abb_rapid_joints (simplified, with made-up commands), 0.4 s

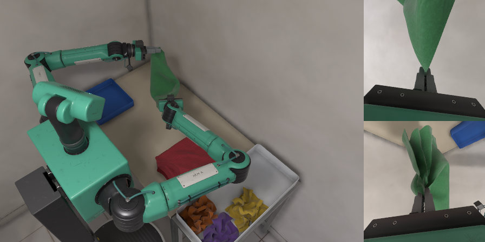R joints 84 16 -98 108 -153 42 -113, 572 175 444, 52 71 -47, -81 59 0, 3. L joints 50 79 -47 117 -123 18 33, 651 362 586, 89 -43 -17, 42 90 -8, 2. Torso joints 892. Base. Camera -27 -627 1543, 39 47 -79, 76 -64 0
T_ROB_R: MoveAbsJ [84.5,16.2,-97.7,108.1,-153.4,42.3,-112.6], v10, fine, tool0;
T_ROB_R: g_MoveTo 3.4;
T_ROB_L: MoveAbsJ [50.1,79.4,-47.1,116.6,-122.7,17.8,33.1], v10, fine, tool0;
T_ROB_L: g_MoveTo 1.9;
Set_torso [892.3];
Set_base [0.0,0.0,0.0];

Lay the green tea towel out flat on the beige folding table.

T_ROB_R: MoveAbsJ [84.2,15.8,-98.1,107.3,-153.3,41.2,-113.1], v20, fine, tool0;
T_ROB_R: g_MoveTo 6.1;
T_ROB_L: MoveAbsJ [51.2,79.8,-47.3,117.1,-123.2,19.2,29.8], v20, fine, tool0;
T_ROB_L: g_MoveTo 0.1;
Set_base [0.2,0.0,0.0];
